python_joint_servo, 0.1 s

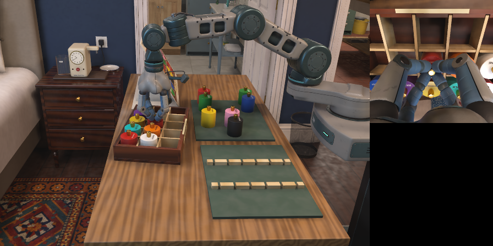R joints 27 -37 55 50 5 76 -32, 720 3 84, -1 -2 -100, 79 61 -2, 9, tips 0 -14 155, 14 0 154, 0 14 154, -13 0 154. Torso joints 595. Base. Camera 684 1111 585, -5 -90 -43, -100 4 2
arm.servo_j([0.472, -0.645, 0.966, 0.869, 0.082, 1.321, -0.560])
arm.gripper.move(0.009)
arm.move_thumb(0.000, -0.014, 0.155)
arm.move_index(0.014, 0.000, 0.154)
arm.move_middle(0.000, 0.014, 0.154)
arm.move_ring(-0.013, 0.000, 0.154)
torso.move(0.595)
base.move(0.000, 0.000, 0.000)

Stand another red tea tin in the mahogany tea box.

arm.servo_j([0.475, -0.651, 0.964, 0.877, 0.080, 1.316, -0.556])
arm.gripper.move(0.000)
arm.move_thumb(0.000, -0.013, 0.154)
arm.move_index(0.012, 0.000, 0.153)
arm.move_middle(0.000, 0.011, 0.153)
arm.move_ring(-0.010, 0.000, 0.153)
